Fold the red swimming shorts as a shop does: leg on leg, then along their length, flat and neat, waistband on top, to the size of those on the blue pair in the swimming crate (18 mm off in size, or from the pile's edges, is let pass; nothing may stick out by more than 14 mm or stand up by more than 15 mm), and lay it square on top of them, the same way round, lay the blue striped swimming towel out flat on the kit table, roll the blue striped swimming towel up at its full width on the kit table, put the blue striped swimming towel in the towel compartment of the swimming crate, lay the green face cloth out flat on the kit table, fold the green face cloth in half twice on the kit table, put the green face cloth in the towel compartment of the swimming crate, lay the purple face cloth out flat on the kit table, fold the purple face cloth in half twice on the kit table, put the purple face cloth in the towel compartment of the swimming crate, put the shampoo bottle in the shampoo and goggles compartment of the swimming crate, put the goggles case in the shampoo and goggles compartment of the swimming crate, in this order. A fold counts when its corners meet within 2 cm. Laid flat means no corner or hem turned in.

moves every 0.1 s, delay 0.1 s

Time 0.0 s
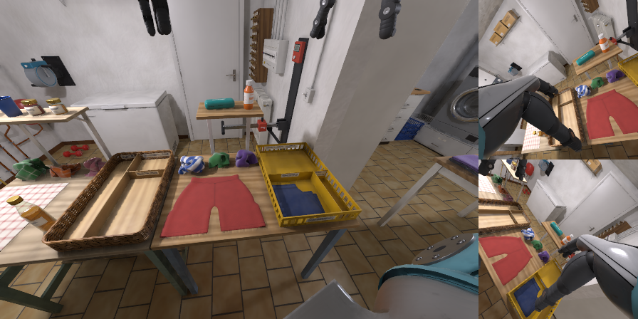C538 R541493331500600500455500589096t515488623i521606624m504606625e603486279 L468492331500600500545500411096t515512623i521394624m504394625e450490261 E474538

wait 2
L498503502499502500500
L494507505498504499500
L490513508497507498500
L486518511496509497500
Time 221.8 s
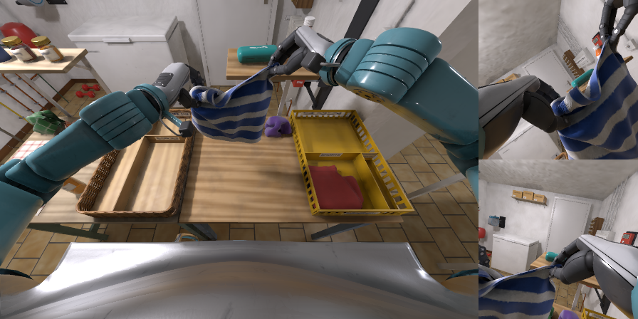C557 R519543346449574543507454588000t517543623i521556625m505546625e608549290 L471560344527578557492561421033t514479624i521431625m504431625e391568280 E500557

R499481499508502486500 L488502492493502491500t500512500i500487500m500486500
R499481499507501489500 L480504488490503488500t501505500i500491500
R498480499505500492500 L474506485489503487500e463481463
R498480499503500494500 L471509483490503487500e461474456
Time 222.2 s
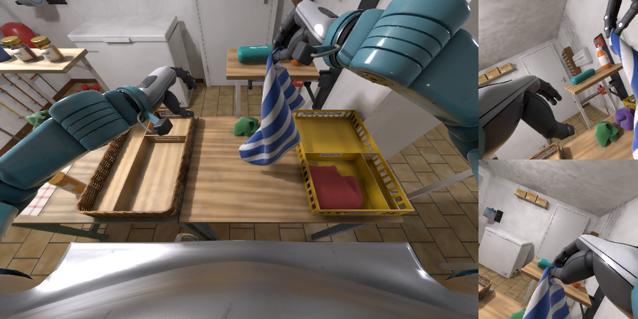C557 R519536346461577551500445584000t517543623i521555625m505546625e605544294 L466561339539579547497553415057t514490624i521418625m504418625e384566273 E500557

R497480500503499495500 L471511483490503487500
R497479500503499495500 L476512485489503487500
R497479500503499495500e496481505 L482512489489503488500t500499500
R497481500504499495500e495481504 L489514493491503488500
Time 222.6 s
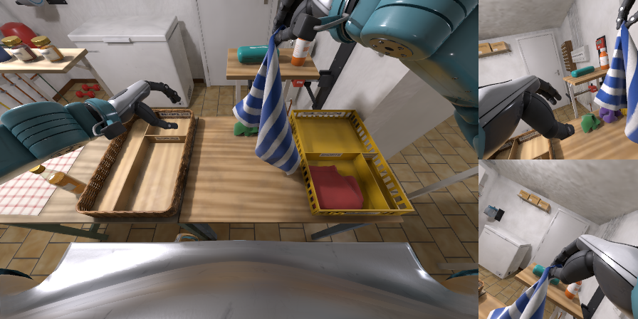C557 R518527346467577554495442581000t517542623i521556625m505546625e602538297 L455566332556576533502539408057t515490624i521418625m504417625e370554255 E500557

R497482499504499495500e495486504 L494516496493503489500t500498500i500501500m500501500
R497484499503499494500 L497518497493503489500t501495500i500503500
R497486500503500495500 L498520498494503489500t500499500i500501500
R497490500503500495500 L499523498494503489500t500497500i500502500m500502500
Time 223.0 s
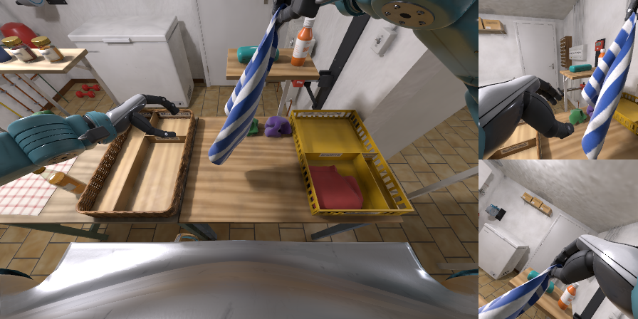C557 R517520346472577557489438578000t517542623i521556625m505546625e600531299 L453573330569569523503528404053t515487624i521419625m504418625e366548248 E500557

R498494500503499495500 L499526498494503490500t500499500m500501500
R499497500503499496500 L499529499494503490500t500497500i500502500
R500499500 L499530499494503489500t500500501i500501500m500501500
L500529500494503490500t500498500i500502500
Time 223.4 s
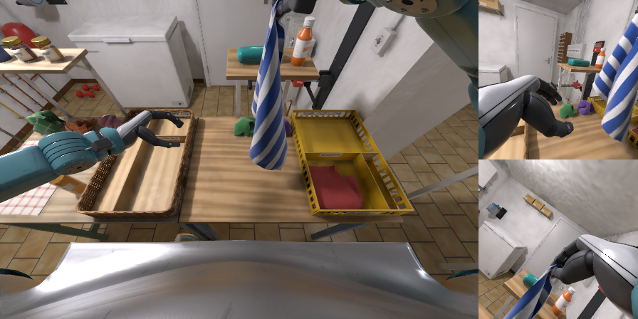C557 R517518346476576560485436575000t517542623i521556625m505546625e599528300 L453584329580558514503519402050t515485624i521421625m504419625e367550246 E500557

L500525500495503492500t500501500i500501500m500502500
L500523500496502493500t500499500m500501500
L498526501496502493500t500498500i500501500
L499531501495502492500t500493500i500504500m500502500
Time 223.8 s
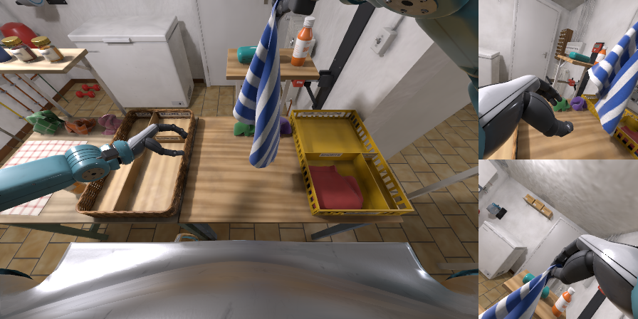C557 R517518346476576560485436575000t517542623i521556625m505546625e599528300 L454594329587548507501512401048t515485624i521422625m504421625e367550250 E500557

R500500500 L499528500495502493500t499500500i500501500
L500517498t500502500i500499500m500501500
hold
hold
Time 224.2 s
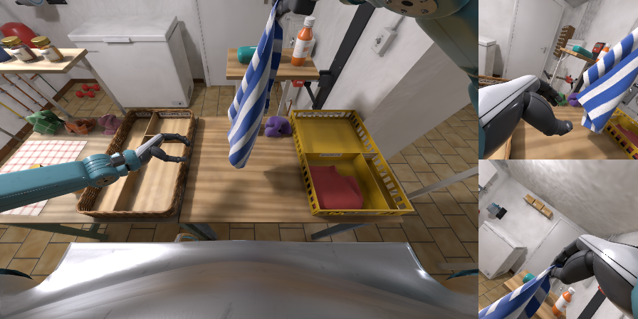C557 R517518346476576560485436575000t517542623i521556625m505546625e599528300 L453603328591541503500508400045t515483624i521423625m504422625e369551256 E500557

L500500500
hold
hold
hold
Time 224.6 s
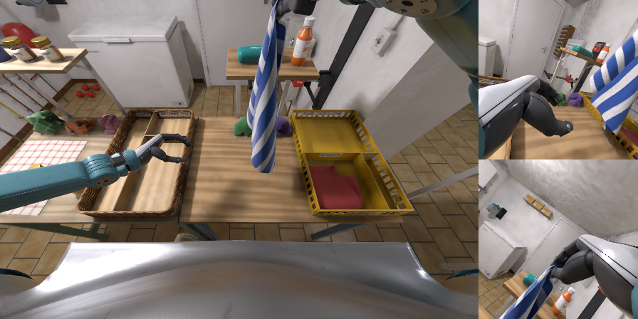C557 R517518346476576560485436575000t517542623i521556625m505546625e599528300 L453603329591542503500507400047t515484624i521422625m504422625e369551256 E500557

hold
hold
hold
hold
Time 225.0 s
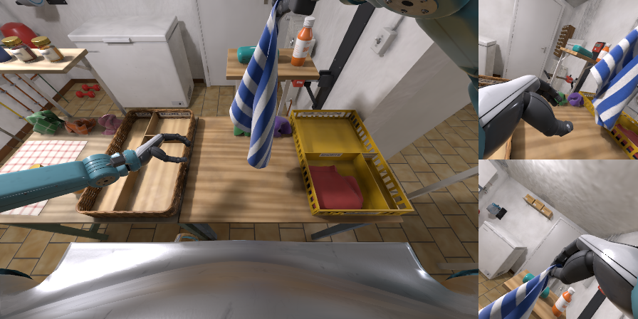C557 R517518346476576560485436575000t517542623i521556625m505546625e599528300 L453603329591542503500508400047t515484624i521422625m504422625e369551256 E500557

hold
hold
hold
hold
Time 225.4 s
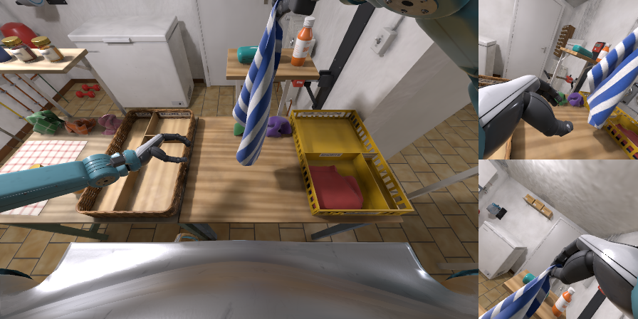C557 R517518346476576560485436575000t517542623i521556625m505546625e599528300 L453603329591542503500508400047t515484624i521422625m504422625e369551256 E500557

hold
hold
hold
hold
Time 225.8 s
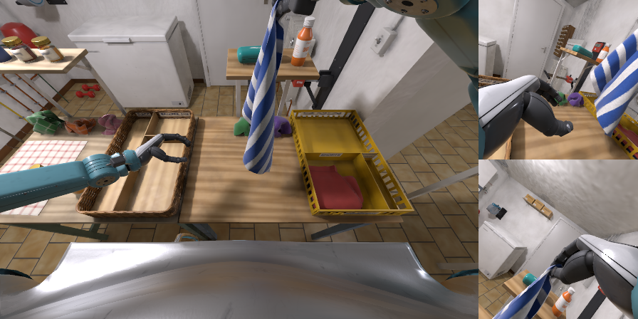C557 R517518346476576560485436575000t517542623i521556625m505546625e599528300 L453603329591542503500507400047t515484624i521422625m504422625e369551256 E500557

hold
hold
hold
hold
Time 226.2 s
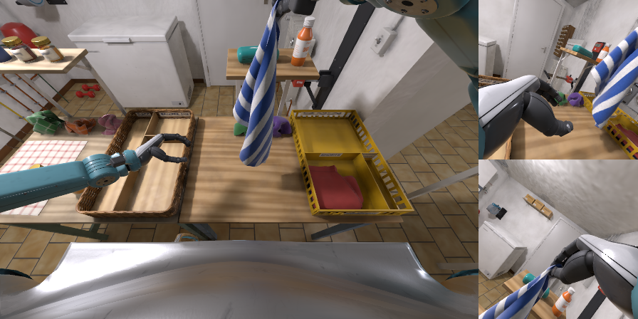C557 R517518346476576560485436575000t517542623i521556625m505546625e599528300 L453603329591542503500507400047t515484624i521422625m504422625e369551256 E500557

hold
hold
hold
hold
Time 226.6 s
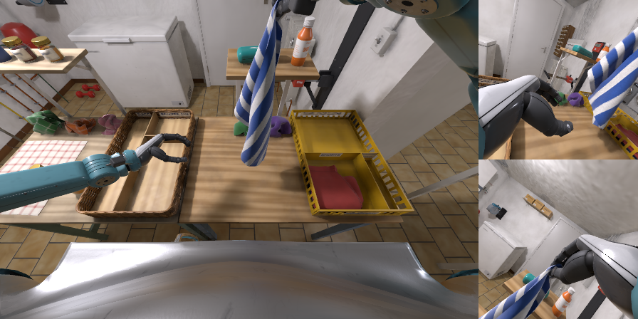C557 R517518346476576560485436575000t517542623i521556625m505546625e599528300 L453603329591542503500508400047t515484624i521422625m504422625e369551256 E500557

hold
hold
hold
hold
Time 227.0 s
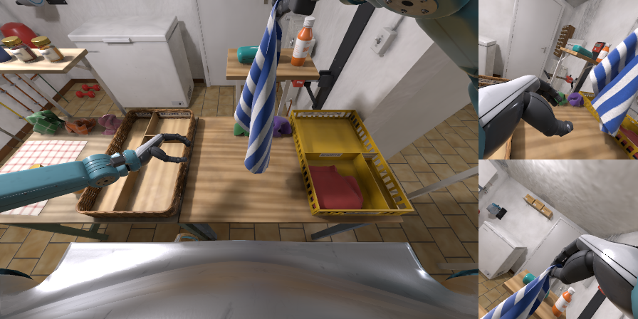C557 R517518346476576560485436575000t517542623i521556625m505546625e599528300 L453603329591542503500508400047t515484624i521422625m504422625e369551256 E500557

hold
hold
hold
hold
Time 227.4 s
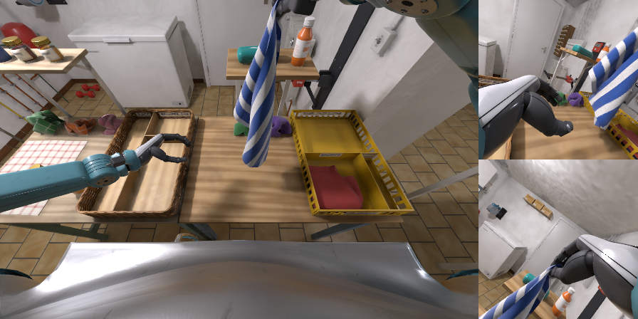C557 R517518346476576560485436575000t517542623i521556625m505546625e599528300 L453603329591542503500508400047t515484624i521422625m504422625e369551256 E500557

hold
hold
hold
hold
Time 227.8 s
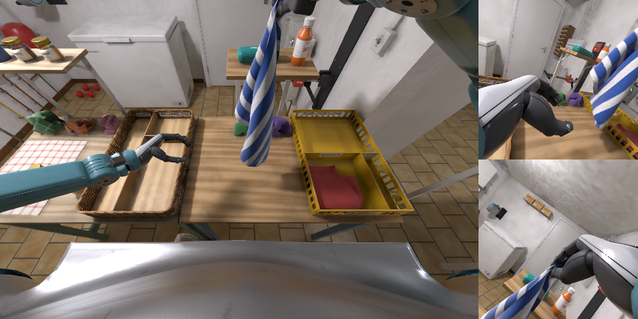C557 R517518346476576560485436575000t517542623i521556625m505546625e599528300 L453603329591542503500508400047t515484624i521422625m504422625e369551256 E500557

hold
hold
hold
hold
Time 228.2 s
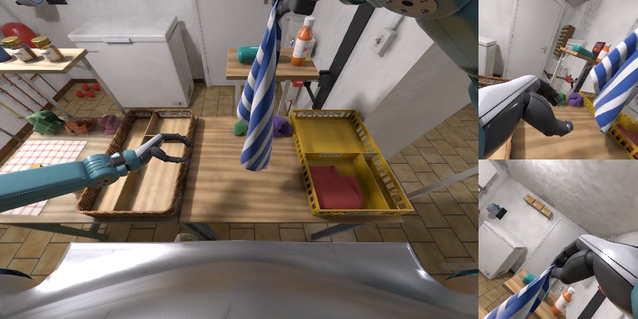C557 R517518346476576560485436575000t517542623i521556625m505546625e599528300 L453603329591542503500508400047t515484624i521422625m504422625e369551256 E500557

hold
hold
hold
hold
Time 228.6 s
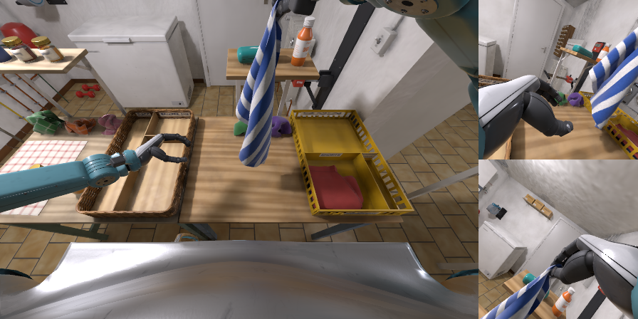C557 R517518346476576560485436575000t517542623i521556625m505546625e599528300 L453603329591542503500508400047t515484624i521422625m504422625e369551256 E500557

hold
hold
hold
hold
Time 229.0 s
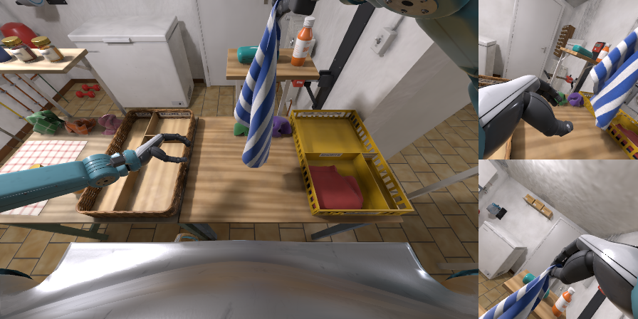C557 R517518346476576560485436575000t517542623i521556625m505546625e599528300 L453603329591542503500508400047t515484624i521422625m504422625e369551256 E500557

hold
hold
hold
hold
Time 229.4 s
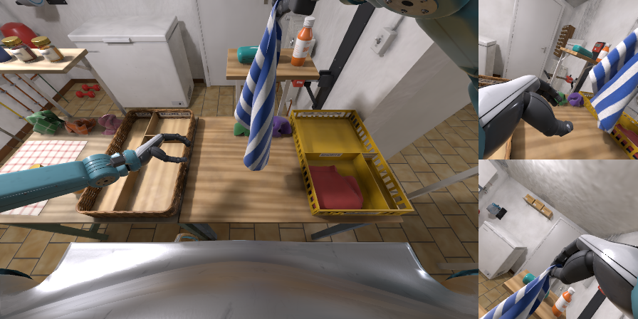C557 R517518346476576560485436575000t517542623i521556625m505546625e599528300 L453603329591542503500508400047t515484624i521422625m504422625e369551256 E500557

hold
hold
hold
hold
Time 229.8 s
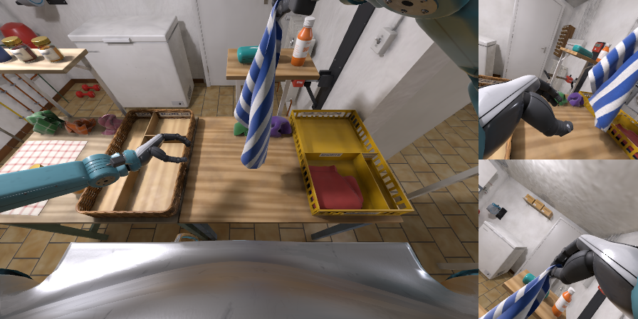C557 R517518346476576560485436575000t517542623i521556625m505546625e599528300 L453603329591542503500508400047t515484624i521422625m504422625e369551256 E500557

hold
hold
hold
hold
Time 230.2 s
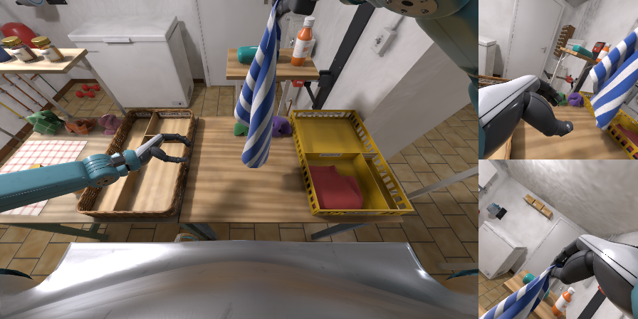C557 R517518346476576560485436575000t517542623i521556625m505546625e599528300 L453603329591542503500508400047t515484624i521422625m504422625e369551256 E500557

hold
hold
hold
hold
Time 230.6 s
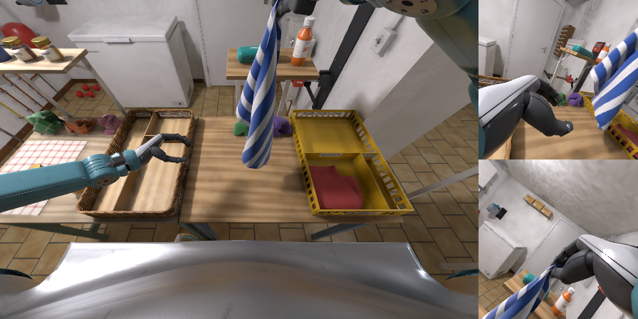C557 R517518346476576560485436575000t517542623i521556625m505546625e599528300 L453603329591542503500508400047t515484624i521422625m504422625e369551256 E500557

hold
hold
hold
hold
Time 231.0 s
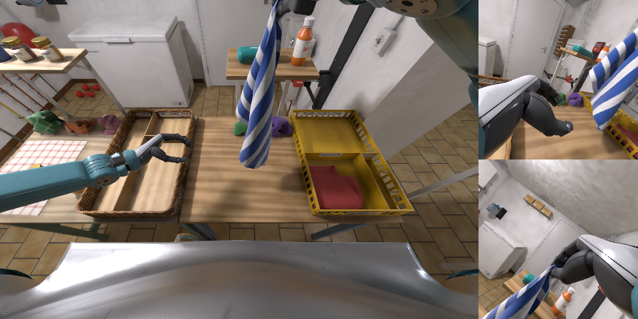C557 R517518346476576560485436575000t517542623i521556625m505546625e599528300 L453603329591542503500508400047t515484624i521422625m504422625e369551256 E500557

hold
hold
hold
hold
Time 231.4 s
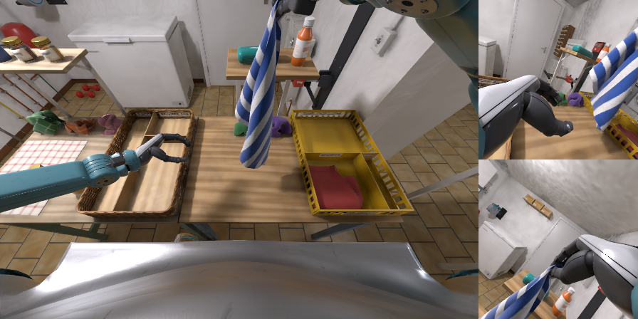C557 R517518346476576560485436575000t517542623i521556625m505546625e599528300 L453603329591542503500508400047t515484624i521422625m504422625e369551256 E500557

hold
hold
hold
hold
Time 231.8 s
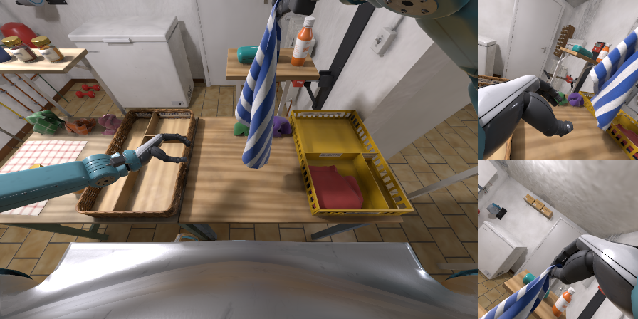C557 R517518346476576560485436575000t517542623i521556625m505546625e599528300 L453603329591542503500508400047t515484624i521422625m504422625e369551256 E500557

hold
hold
hold
hold
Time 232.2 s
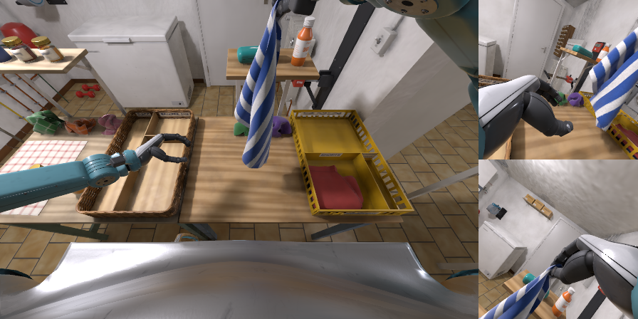C557 R517518346476576560485436575000t517542623i521556625m505546625e599528300 L453603329591542503500508400047t515484624i521422625m504422625e369551256 E500557

hold
hold
hold
hold
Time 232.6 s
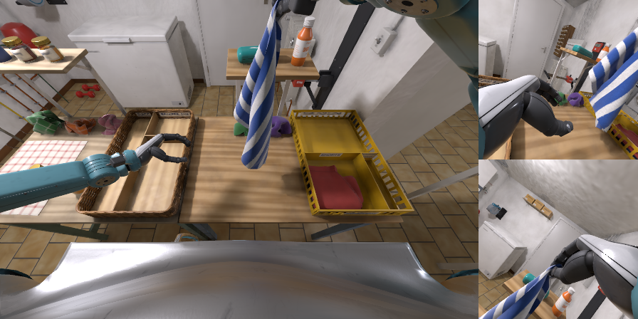C557 R517518346476576560485436575000t517542623i521556625m505546625e599528300 L453603329591542503500508400047t515484624i521422625m504422625e369551256 E500557

hold
hold
hold
hold
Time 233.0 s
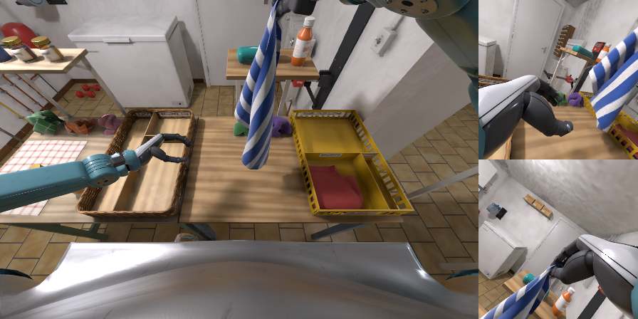C557 R517518346476576560485436575000t517542623i521556625m505546625e599528300 L453603329591542503500508400047t515484624i521422625m504422625e369551256 E500557

hold
hold
hold
hold
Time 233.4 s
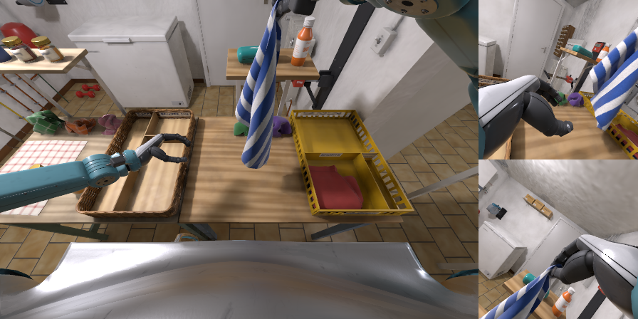C557 R517518346476576560485436575000t517542623i521556625m505546625e599528300 L453603329591542503500508400047t515484624i521422625m504422625e369551256 E500557

hold
hold
hold
hold
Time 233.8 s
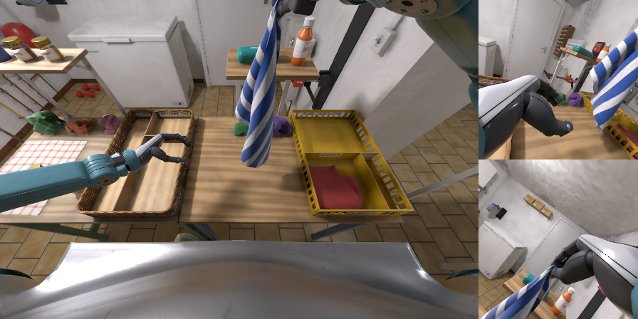C557 R517518346476576560485436575000t517542623i521556625m505546625e599528300 L453603329591542503500508400047t515484624i521422625m504422625e369551256 E500557

hold
hold
hold
hold
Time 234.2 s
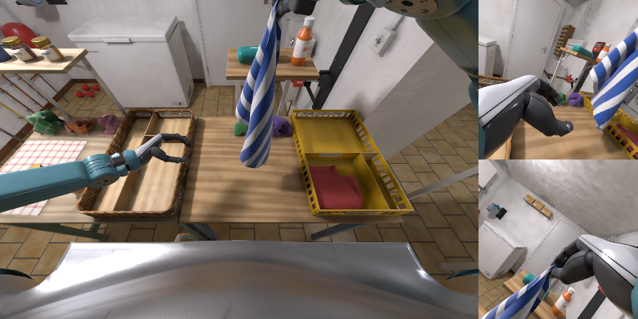C557 R517518346476576560485436575000t517542623i521556625m505546625e599528300 L453603329591542503500508400047t515484624i521422625m504422625e369551256 E500557

hold
hold
hold
hold
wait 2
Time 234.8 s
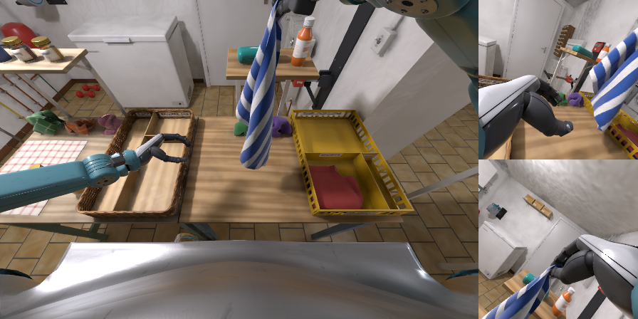C557 R517518346476576560485436575000t517542623i521556625m505546625e599528300 L453603329591542503500508400047t515484624i521422625m504422625e369551256 E500557

hold
hold
hold
hold
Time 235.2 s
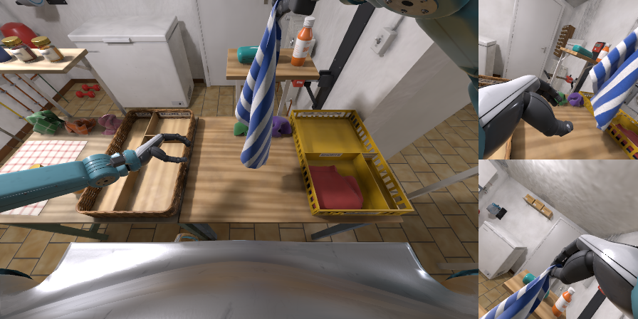C557 R517518346476576560485436575000t517542623i521556625m505546625e599528300 L453603329591542503500508400047t515484624i521422625m504422625e369551256 E500557

hold
hold
hold
hold
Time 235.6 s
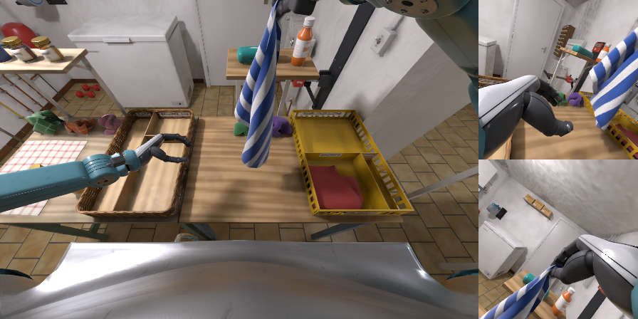C557 R517518346476576560485436575000t517542623i521556625m505546625e599528300 L453603329591542503500508400047t515484624i521422625m504422625e369551256 E500557

hold
hold
hold
hold
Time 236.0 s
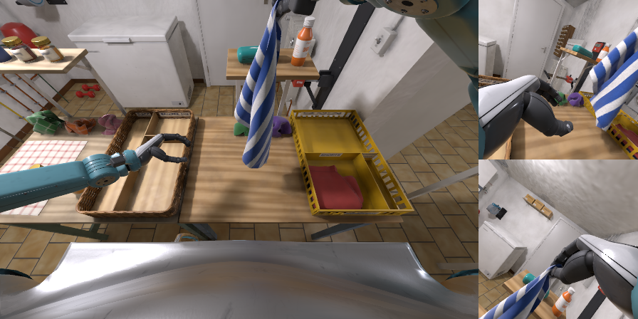C557 R517518346476576560485436575000t517542623i521556625m505546625e599528300 L453603329591542503500508400047t515484624i521422625m504422625e369551256 E500557

hold
hold
hold
hold
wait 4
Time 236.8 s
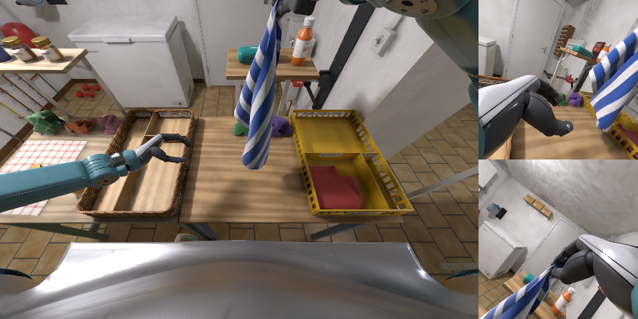C557 R517518346476576560485436575000t517542623i521556625m505546625e599528300 L453603329591542503500508400047t515484624i521422625m504422625e369551256 E500557

hold
hold
hold
hold
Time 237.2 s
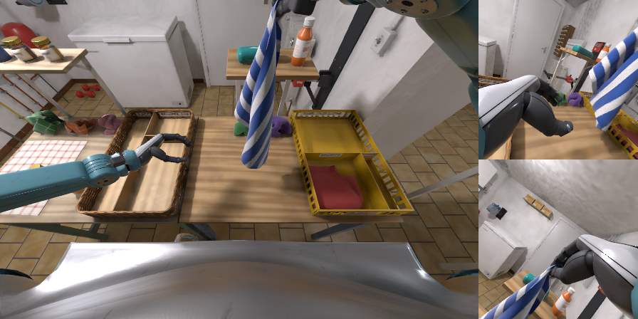C557 R517518346476576560485436575000t517542623i521556625m505546625e599528300 L453603329591542503500508400047t515484624i521422625m504422625e369551256 E500557

hold
hold
hold
hold
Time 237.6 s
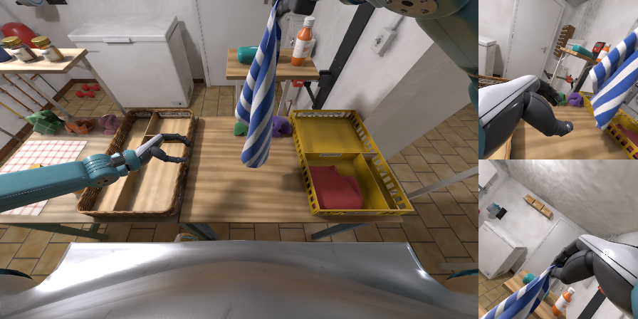C557 R517518346476576560485436575000t517542623i521556625m505546625e599528300 L453603329591542503500508400047t515484624i521422625m504422625e369551256 E500557

hold
hold
hold
hold
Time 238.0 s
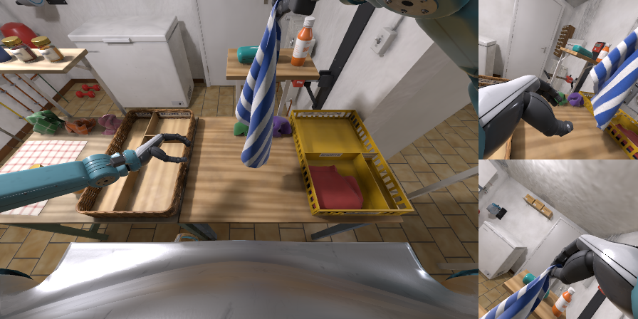C557 R517518346476576560485436575000t517542623i521556625m505546625e599528300 L453603329591542503500508400047t515484624i521422625m504422625e369551256 E500557

hold
hold
hold
hold
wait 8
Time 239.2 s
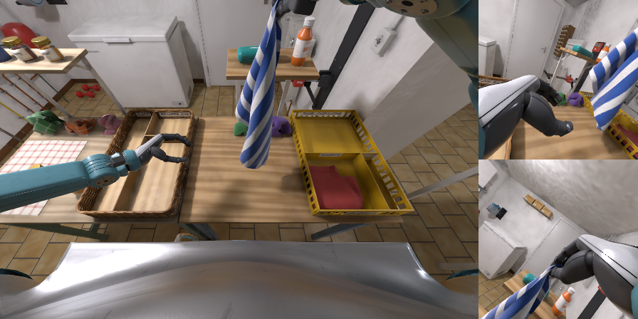C557 R517518346476576560485436575000t517542623i521556625m505546625e599528300 L453603329591542503500508400047t515484624i521422625m504422625e369551256 E500557

hold
hold
hold
hold
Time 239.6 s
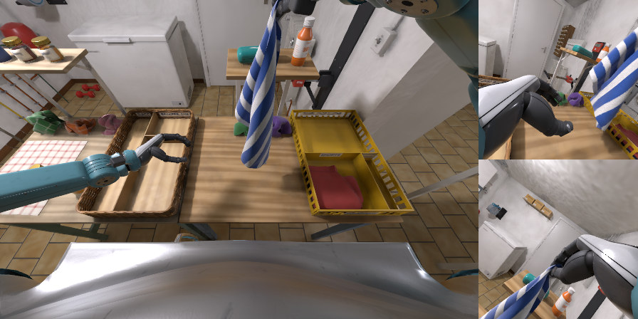C557 R517518346476576560485436575000t517542623i521556625m505546625e599528300 L453603329591542503500508400047t515484624i521422625m504422625e369551256 E500557

hold
hold
hold
hold
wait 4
